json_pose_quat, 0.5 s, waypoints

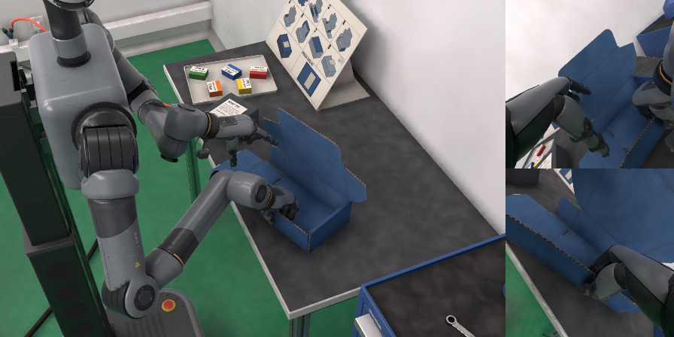R 438 -148 41, 0 0 -100, 91 40 0, 5, tips 17 35 124, 24 57 125, 6 57 125, -14 59 121. L 419 -38 187, 37 2 -93, -93 -3 -37, 71, tips 17 13 122, 29 -105 124, 6 -44 75, -13 -40 67. Base. Camera 51 -1138 1271, 22 67 -70, 94 -33 -2
{"right": {"position": [0.438, -0.148, 0.041], "rotation": [0.000, -0.546, -0.838, 0.000], "gripper": 0.005, "thumb": [0.017, 0.035, 0.124], "index": [0.024, 0.057, 0.125], "middle": [0.006, 0.057, 0.125], "ring": [-0.014, 0.059, 0.121]}, "left": {"position": [0.419, -0.038, 0.187], "rotation": [0.138, -0.707, 0.681, -0.130], "gripper": 0.071, "thumb": [0.017, 0.013, 0.122], "index": [0.029, -0.105, 0.124], "middle": [0.006, -0.044, 0.075], "ring": [-0.013, -0.040, 0.067]}, "base": [0.000, 0.000, 0.000]}

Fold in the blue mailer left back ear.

{"right": {"gripper": 0.000, "thumb": [0.018, 0.054, 0.117], "index": [0.023, 0.045, 0.121], "middle": [0.006, 0.050, 0.122], "ring": [-0.012, 0.049, 0.121]}, "left": {"position": [0.433, -0.028, 0.185], "rotation": [0.135, -0.691, 0.698, -0.133], "thumb": [0.017, 0.013, 0.121], "middle": [0.006, -0.044, 0.076]}, "base": [0.000, 0.000, -0.001]}
